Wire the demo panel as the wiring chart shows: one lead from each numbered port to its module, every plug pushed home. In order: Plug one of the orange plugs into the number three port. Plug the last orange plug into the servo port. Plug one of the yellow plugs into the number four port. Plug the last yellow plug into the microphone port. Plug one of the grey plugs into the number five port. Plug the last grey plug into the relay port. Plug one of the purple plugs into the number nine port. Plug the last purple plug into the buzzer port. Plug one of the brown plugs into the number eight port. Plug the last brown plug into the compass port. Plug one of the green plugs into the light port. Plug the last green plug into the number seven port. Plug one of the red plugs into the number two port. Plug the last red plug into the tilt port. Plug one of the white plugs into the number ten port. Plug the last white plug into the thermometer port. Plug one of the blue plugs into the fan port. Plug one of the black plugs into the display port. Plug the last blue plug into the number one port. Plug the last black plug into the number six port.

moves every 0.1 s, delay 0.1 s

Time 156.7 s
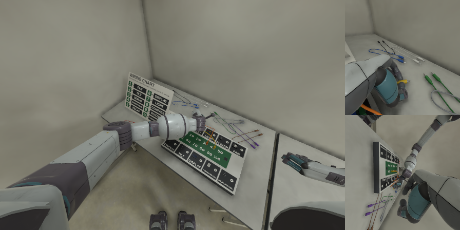C551 R633635298499559581401488507005t524540633i526577636m509554593e663499210 L559685393552582524542500409000t526455630i528428633m509445582e436616316 E500551

L499495501t499493498m500499498
L499487501i501507498
L500480501t500494498i500506498e495491506
L500477500t500497500i500503500m500500499e495489507
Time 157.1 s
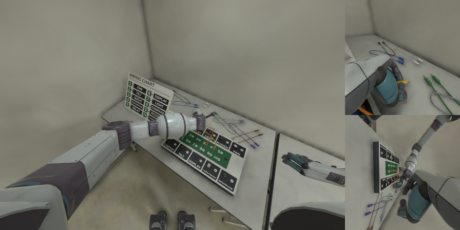C551 R633635298499559581401488507005t524540633i526577636m509554593e662499209 L558681393552582525543500410000t524455632i527429634m508444579e435616316 E500551

L500479499i500502500e496491506
L500486500t501497499
L500493500t501496499i501504499
L500499500
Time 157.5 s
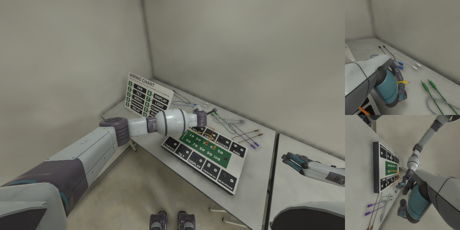C551 R633635298499559581401488507005t524540633i526577636m509554593e662499210 L559674393552582525543500410000t524456633i527429635m509444578e434612319 E500551

hold
hold
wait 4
L500501500
hold
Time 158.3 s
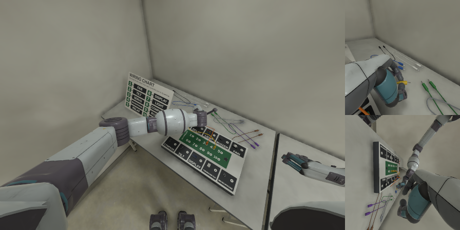C551 R633635298499559581401488507005t524540633i526577636m509554593e662499210 L559674393552582525543500410000t524456633i528429635m509444578e434612319 E500551

hold
R497503494502504501500 L501485493499505503500
R493506488503509502500 L503469485497511506500e488477515
R492507485504511503500 L504461481497515508500t501494498i500505498e487469519
R493506486504512504500 L504466478496516509500t501493497i500506497e490469518
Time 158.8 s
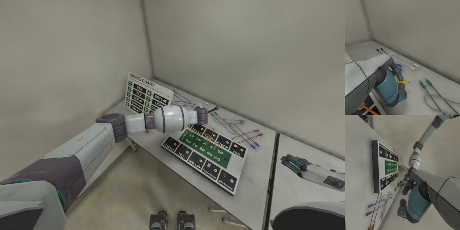C551 R632636295504557582402485515005t524540633i526577636m509554593e663501208 L559666389550585518534500406000t524456633i528429635m509444578e431608321 E500551

R494506488504511504500 L504474476496516510500t502492497i501507497e493473515
R495506490504511504500 L505478475497516510500t502492496i502507496e496475514
R495505491503511504500 L506484473498516510500t502491496i502508496e498477512
R495505491503511505500 L506488472498516510500t502490495i502509495e500479511
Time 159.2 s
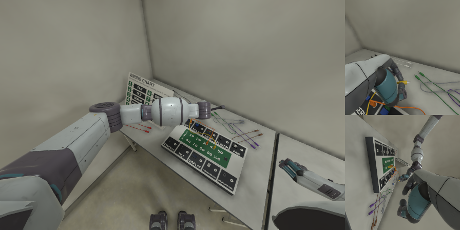C551 R630638291514553584407478529005t524540633i526577636m509554593e664505204 L560656379540591505513500401000t524455633i528429635m509444578e428597328 E500551

R495504490504511505500 L505489473499516510500e502480511
R495505490504511505500 L505492473499516510500t502489495i501510495e504481510
R495504491503510506500 L506494474500516510500e505482509
R495504492503510506500 L506494475501516510500e507482508
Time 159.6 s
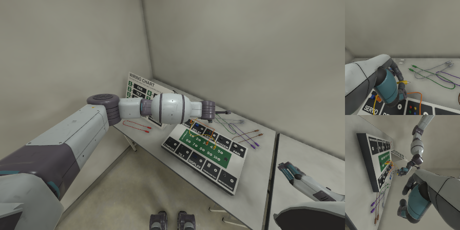C551 R628640287523550583414470542005t524540633i526577636m509554593e665510204 L562652367527596498491500400000t524455633i528429635m509444578e429590332 E500551

R496505492503510506500 L505496475501516510500t501491496i501508496e508483508
R496504492503510506500 L505496475502515510500t502490495i502509495e508483508
R495504492503510507500 L505496476503515509500t502491496i502508496e509484507
R495504492503510507500 L506497475503516509500t501492496i501507496e510484507
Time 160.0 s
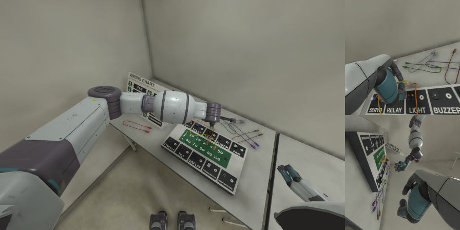C551 R627641284530550581424461552005t524540633i526577636m509554593e666515205 L563651357513599497469501405000t524455633i527429635m509444578e432583335 E500551

R495504492503510508500 L505497476504516509500t501495498i500504498e511484507
R496504492503510508500 L505498476504515509500t501494497i501505497e512485506
R495504492503509508500 L505497477505515508500t501495498i501504498e512486505
R495505492503509508500 L506498477506515508500e513486505
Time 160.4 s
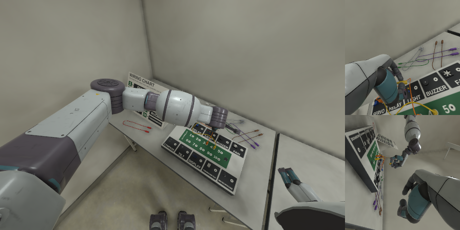C551 R625643281535550579437450560005t524540633i526577636m509554593e668522207 L565650347500600502449502414000t524455633i527429635m509444578e436576338 E500551

R495505491503509508500 L505499476506515507500e513487505
R495504491503509508500 L505499475506515507500e514487504
R495504491503509509500 L505498476507515507500e514487504
R495505491503509509500 L505498476508515507500e516488503
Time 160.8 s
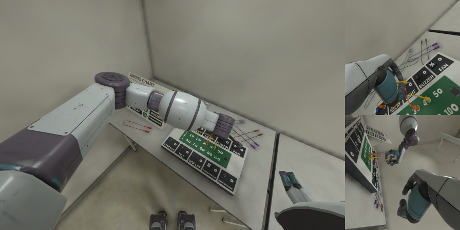C551 R623645277539552576452441565005t524540633i526577636m509554593e669529211 L566649337492599513431503427000t524455633i527429635m509444578e441571340 E500551

R494506490502508509500 L505500475508515506500e516490503
R494505490502508509500 L505499476509515505500e516489502
R493506489503508510500 L505500475509515505500e517490502
R492507487503507510500 L504500474509515505500e518490501
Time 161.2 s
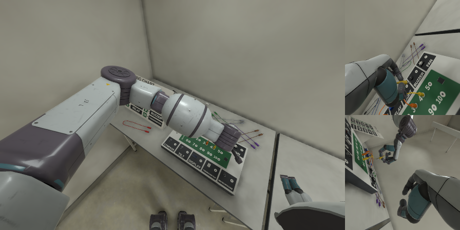C551 R621647273540555573468434568005t524540633i526577636m509554593e670536214 L568649328488595527417506444000t524455633i527429635m509444578e448566341 E500551

R490509483502505507500 L505500474509514504500e518492501
R489509481501503504500 L505500474510514503500e517494500
R491508486 L505501473510515503500e513505498
R496504494500501500500 L505500473511515503500e508516495
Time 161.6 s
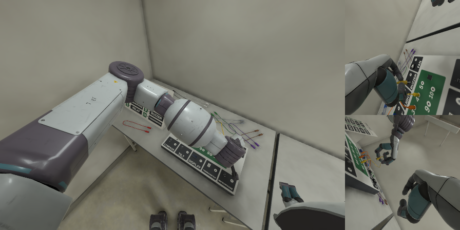C551 R617650266539557572479429568005t524540633i526577636m509554593e670545219 L570649318490590543407507464000t524455633i527429635m509444578e455563341 E500551

L504501472511514502500e505524493
L504502471511514501500e504527493
L504503470511514500500e503528492
L505503469512515500500e503530491
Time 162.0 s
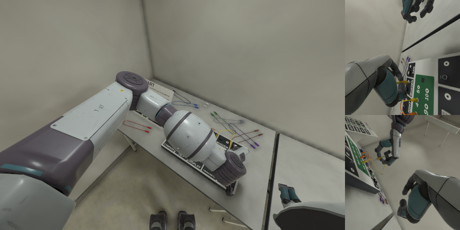C551 R616651265540557572479430568005t524540633i526577636m509554593e670548220 L572648307499582558402509485000t524455633i527429635m509444578e458571339 E500551

R500499500 L505503468512515500500i501505498e500535488
L505505466512514499500e496543484
L505507464512514498500t502493497i501506497e494547480
L505511463512514497500t501495498i500505498e492549477
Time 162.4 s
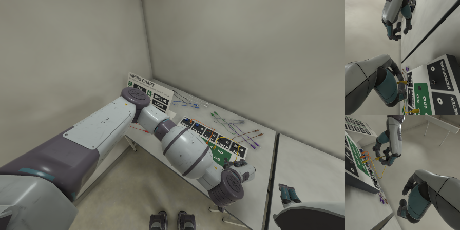C551 R616651265540557572479429568005t524540633i526577636m509554593e670548220 L575649294512571570401511507000t524455633i528429635m509444578e457586334 E500551

L504522466511513497500t502493497i501506497e486552474
L503530474509511497500i501507497e480551471
R500500500 L501532485506507498500t502491496i501508496e477545472
L500528495t502490495i501509495e477536475
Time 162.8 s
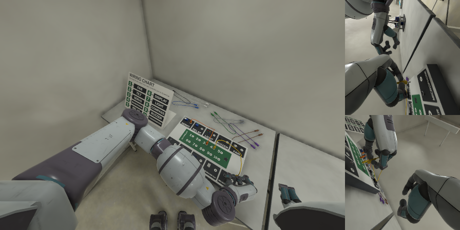C551 R616651265540557572479429568005t524540633i526577636m509554593e670548220 L577658282527559576404512525000t525455633i527429635m509444578e452606324 E500551

L500518500i502510495e482524481
L500508501e487515487
L500503500t502491495i502508496e489511490
Lt501494497i501505498e490511491
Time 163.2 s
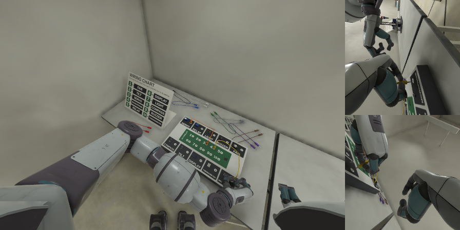C551 R616651265540557572479429568005t524540633i526577636m509554593e670548220 L577664282528558576404512526000t525455633i527429635m509444578e446617315 E500551

Lt501495498i500504498e491511491
Le492510492
hold
hold
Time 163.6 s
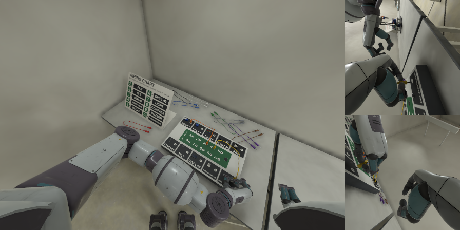C551 R616651265540557572479430568005t524540633i526577636m509554593e670548220 L577664281528559576404513526000t525455633i527429635m509444578e442622311 E500551

hold
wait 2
L500499501
hold
hold
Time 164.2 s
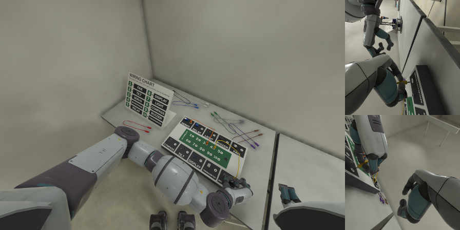C551 R616651265540557572479429568005t524540633i526577636m509554593e670548220 L577664282528558576404513526000t525455633i527429635m509444578e442622311 E500551

hold
L502500498499501503500e502503498
L503501497498501505500e503505496
L503502497498501504500e501508492
L501503499e496509491
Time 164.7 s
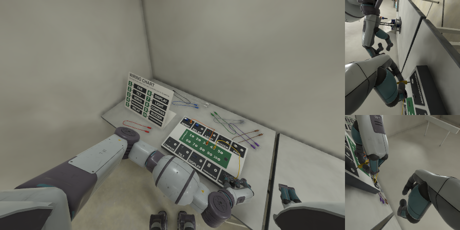C551 R616651265540557572479430568005t524540633i526577636m509554593e670548220 L578664281527560575404510527000t525455633i527429635m509444578e442623310 E500551

L500504500e496507492
L500504500
L500504500
L500504499
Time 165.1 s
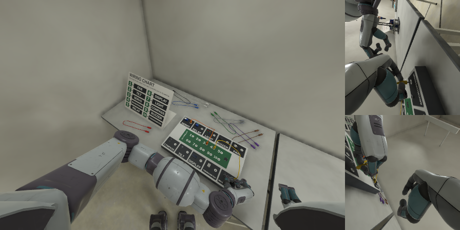C551 R616651265540557572479429568005t524540633i526577636m509554593e670548220 L578666281526561575404508527000t525455633i527429635m509444578e441626308 E500551

L500502500
L500502500
hold
Lt501494497i501506497
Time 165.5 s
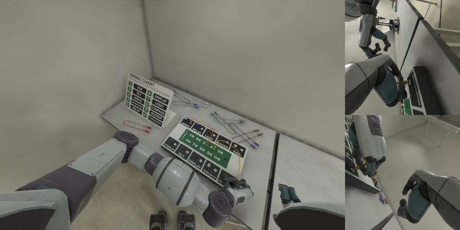C551 R616651265540557572479429568005t524540633i526577636m509554593e670548220 L578667281526561574404509527000t524455633i527429635m509444578e441626307 E500551

Lt501493497i501507497
Lt501492496i501508496
Lt502491496
Lt502490495i502509495
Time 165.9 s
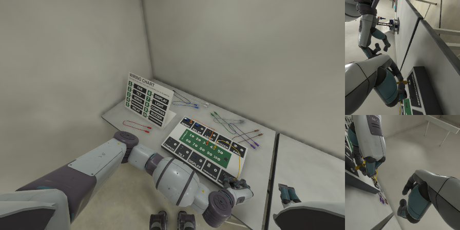C551 R616651265540557572479429568005t524540633i526577636m509554593e670548220 L578667281526561574404509527000t524455633i527429635m509444578e441626307 E500551

Lt502488494i502512494
L500503500t503483491i503516491m500500501
L500506500500499499500t503482490i503517490
L499508501i502517490
